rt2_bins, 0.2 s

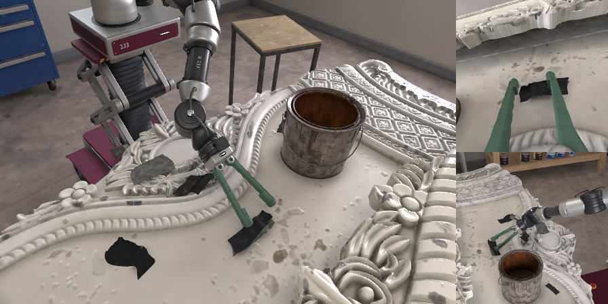R 879 -156 776, 87 3 -49, 3 -100 0, 64. Camera 1153 -535 1370, -52 52 -67, 69 73 3

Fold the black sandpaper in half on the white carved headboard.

0 134 136 124 128 128 129 165
